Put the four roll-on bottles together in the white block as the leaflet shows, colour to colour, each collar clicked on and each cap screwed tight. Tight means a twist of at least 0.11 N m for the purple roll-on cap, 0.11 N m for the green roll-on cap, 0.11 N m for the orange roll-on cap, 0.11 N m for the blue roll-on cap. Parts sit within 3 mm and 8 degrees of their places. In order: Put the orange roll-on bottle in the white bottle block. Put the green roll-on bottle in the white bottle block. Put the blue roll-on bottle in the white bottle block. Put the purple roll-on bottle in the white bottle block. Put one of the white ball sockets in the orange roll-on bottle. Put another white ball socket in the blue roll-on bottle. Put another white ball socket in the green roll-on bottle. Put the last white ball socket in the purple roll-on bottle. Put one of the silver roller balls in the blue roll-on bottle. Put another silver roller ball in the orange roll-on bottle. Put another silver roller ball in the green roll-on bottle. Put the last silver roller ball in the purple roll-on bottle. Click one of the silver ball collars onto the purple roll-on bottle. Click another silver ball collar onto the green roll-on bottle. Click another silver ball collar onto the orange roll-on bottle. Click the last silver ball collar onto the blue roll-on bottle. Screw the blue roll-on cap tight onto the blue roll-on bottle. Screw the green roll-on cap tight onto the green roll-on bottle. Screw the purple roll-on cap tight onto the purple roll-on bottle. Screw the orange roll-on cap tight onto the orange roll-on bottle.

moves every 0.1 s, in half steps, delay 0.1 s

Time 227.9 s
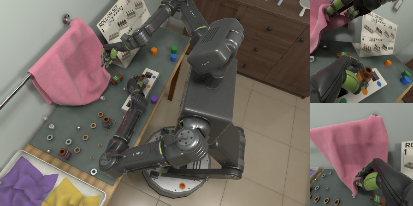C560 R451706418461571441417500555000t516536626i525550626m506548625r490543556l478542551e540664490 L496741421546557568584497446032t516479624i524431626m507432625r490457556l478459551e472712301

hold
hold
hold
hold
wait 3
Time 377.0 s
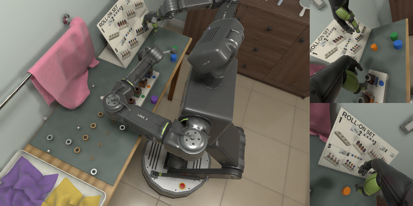C560 R504711485500600499422501563033t515523624i523571625m506571625r490541566l479539560e598661488 L503728439500600500535500406023t515480625i515426625m507457574r490460566l479461560e473683349

L475492483501510511500
L465488476502514515500
L456486470501520519500
L451486465501522521500
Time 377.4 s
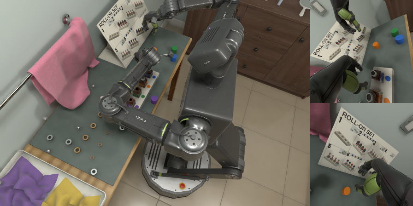C560 R504711485500600499422501563033t515523624i523571625m506571625r490541566l479539560e598661488 L497726435491600501527504404023t515480625i515426625m507457574r490460566l479461560e470681345

L448490462501522521500
L446496461503522521500e479480445
L447504459503524521500
L449508458502524523500
